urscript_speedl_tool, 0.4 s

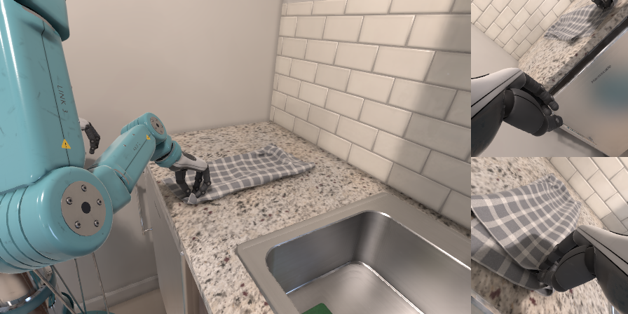R -95 396 554, 1 100 1, 85 -2 52, 0, tips 14 37 124, 20 51 125, 5 54 124. L -453 369 722, 16 98 7, -90 18 -41, 10, tips 15 -34 124, 21 -59 125, 4 -60 125. Camera 1324, 2 46 89, 100 -5 0

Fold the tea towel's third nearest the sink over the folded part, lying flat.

speedl(in_tool([-0.015, -0.001, -0.021, 0.00, 0.00, 0.00]), a=5) # right
rq_move(255) # right
set_thumb([0.000, 0.000, 0.000]) # right
set_index([-0.001, -0.001, 0.002]) # right
set_middle([0.000, -0.003, 0.002]) # right
speedl(in_tool([0.000, 0.000, 0.000, 0.00, 0.00, 0.00]), a=5) # left
rq_move(229) # left
set_thumb([0.000, 0.000, 0.000]) # left
set_index([0.000, 0.000, 0.000]) # left
set_middle([0.000, 0.000, 0.000]) # left
